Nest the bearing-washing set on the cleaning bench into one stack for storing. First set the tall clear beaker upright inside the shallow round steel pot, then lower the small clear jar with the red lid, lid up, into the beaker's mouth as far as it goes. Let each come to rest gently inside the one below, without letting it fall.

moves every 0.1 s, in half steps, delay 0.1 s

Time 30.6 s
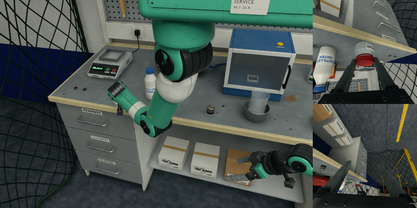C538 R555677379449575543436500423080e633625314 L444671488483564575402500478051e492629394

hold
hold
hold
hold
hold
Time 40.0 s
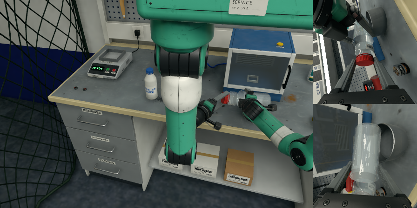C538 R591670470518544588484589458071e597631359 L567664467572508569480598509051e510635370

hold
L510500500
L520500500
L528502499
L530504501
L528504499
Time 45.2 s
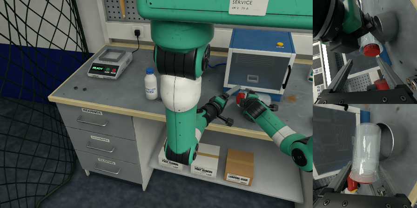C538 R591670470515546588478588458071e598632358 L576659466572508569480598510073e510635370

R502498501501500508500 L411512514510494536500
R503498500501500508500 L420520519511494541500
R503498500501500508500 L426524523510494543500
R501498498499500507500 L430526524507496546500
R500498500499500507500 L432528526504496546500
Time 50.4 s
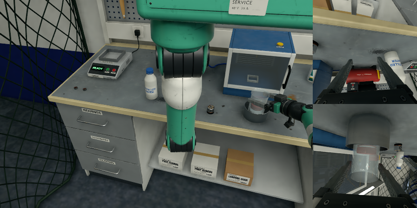C538 R604669471457529586410500455080e613630363 L514677486503569572400500504073e511634380

R523488457500502500500
R534480437500506500500
R542472424500514500500
R547464417500524500500
R546460422500530500500
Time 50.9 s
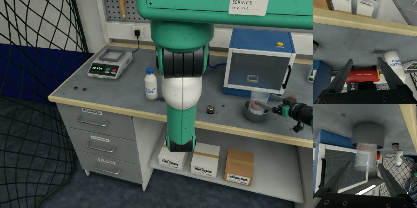C538 R610665460461529588409500460080e611633354 L514677486503569572400500504073e511634380

R541462431502530501500
R533468445502524501500
R526476460502518501500
R518484474500512500500
R510490487
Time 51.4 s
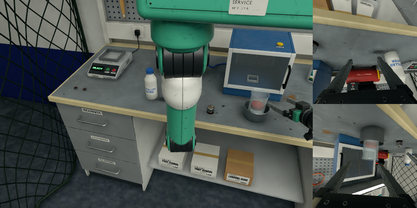C538 R617658447477529593403500476080e604635337 L514677486503569572400500504073e511634380

hold
hold
hold
hold
hold
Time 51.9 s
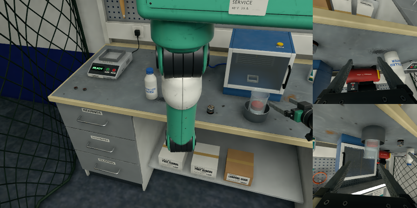C538 R618657446479529593402500478080e603635335 L514677486503569572400500504073e511634380

hold
hold
hold
hold
hold
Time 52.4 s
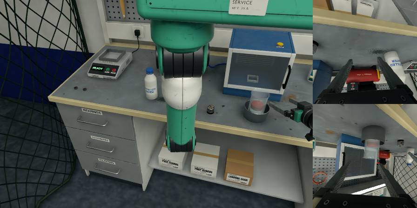C538 R618657446479529593402500478080e603635335 L514677486503569572400500504073e511634380

done
